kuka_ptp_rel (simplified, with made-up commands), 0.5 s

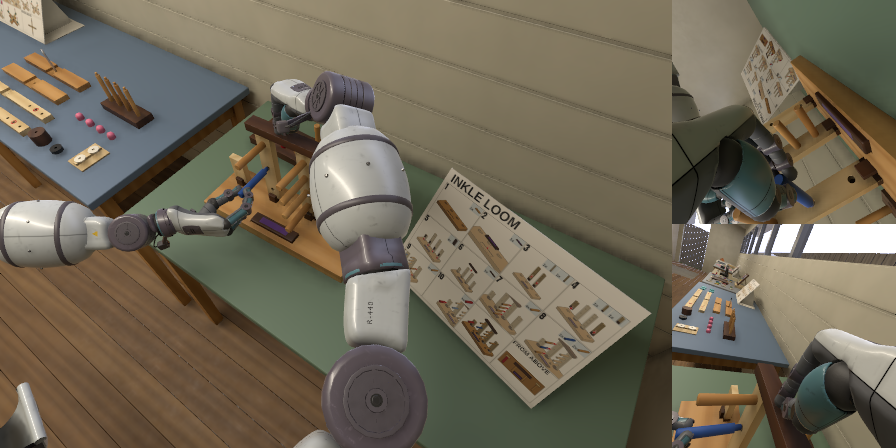R joints 132 -7 -78 51 116 -54 -21, 799 413 1082, -11 34 -94, 24 92 31, 0, tips 16 61 148, 26 67 156, 9 56 79. L joints 144 101 -125 130 -54 -16 41, 673 444 934, 95 30 -2, -30 95 0, 6, tips 21 -43 153, 33 -67 154, 9 -71 155. Torso joints 282. Base. Camera 479 -179 1637, 36 46 -81, 77 -64 -3

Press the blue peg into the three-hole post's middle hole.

R: PTP_REL {A1 -0.10, A2 -0.09, A3 0.00, A4 -0.20, A5 0.03, A6 -0.03, A7 -0.15}
L: PTP_REL {A1 -2.89, A2 -0.86, A3 2.34, A4 -0.51, A5 -1.62, A6 -0.71, A7 2.13}
L: GRIP(0.0)
